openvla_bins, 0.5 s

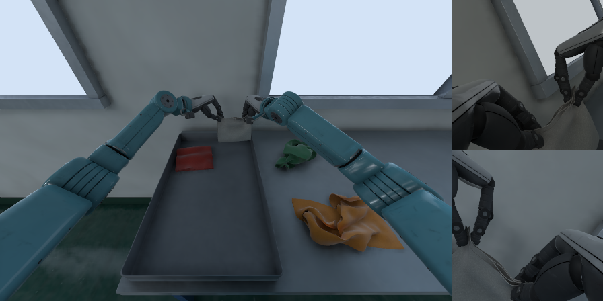R 78 -136 609, -24 36 90, -18 -93 32, 0, tips 15 35 126, 21 49 125, 3 48 126. L -27 -136 609, 56 48 68, -44 87 -25, 0, tips 16 -38 125, 22 -52 126, 7 -50 127. Base. Head 0 40. Camera 468, 0 -77 -64

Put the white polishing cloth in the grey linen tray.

129 147 153 140 145 134 1 128 128 128 128 128 128 128 128 128 129 148 152 136 132 123 1 128 128 128 128 128 128 128 128 128 128 128 128 128 128
